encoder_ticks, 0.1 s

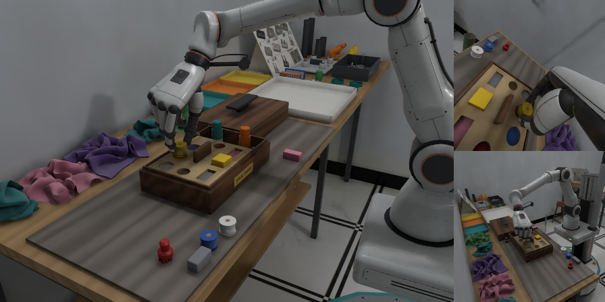R joints 0 19 89 18 77 -119, 644 131 111, 10 -2 -100, 17 99 0, 18, tips 22 39 176, 22 91 178, 10 64 89, -14 60 80, -31 60 72. Torso joints 355. Camera 150 904 536, 38 -81 -44, -90 -43 1
2048,2268,3060,2254,2921,696,18,22,39,176,22,91,178,10,64,89,-14,60,80,-31,60,72,355

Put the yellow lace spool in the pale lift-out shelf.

2049,2270,3061,2255,2919,694,3,22,47,175,23,83,176,10,64,89,-15,60,79,-31,59,72,355
